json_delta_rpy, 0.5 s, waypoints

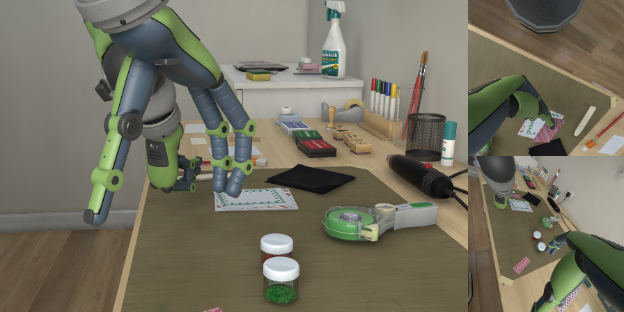R 521 -182 166, -5 -4 -100, 74 67 -7, 118, tips 15 -28 141, 23 110 144, 6 111 144. L 549 231 72, 48 81 -34, 18 29 94, 0, tips 17 -31 146, 16 -45 144, 7 -36 74. Camera 538 -588 303, 9 96 -25, 100 -9 0

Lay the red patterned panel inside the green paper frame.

{"right": {"position": {"x": -0.3, "y": -0.1, "z": 0.0}, "index": {"index_x": 0.1, "index_y": 0.2, "index_z": 0.0}, "middle": {"middle_x": 0.0, "middle_y": -0.2, "middle_z": 0.0}}, "left": {"position": {"x": 46.5, "y": 12.7, "z": -31.8}, "rotation": {"roll": -16.6, "pitch": 9.3, "yaw": 1.9}, "thumb": {"thumb_x": -1.2, "thumb_y": -11.3, "thumb_z": -0.9}, "index": {"index_x": 1.5, "index_y": 10.9, "index_z": -5.1}, "middle": {"middle_x": 0.7, "middle_y": -0.1, "middle_z": -5.0}}}
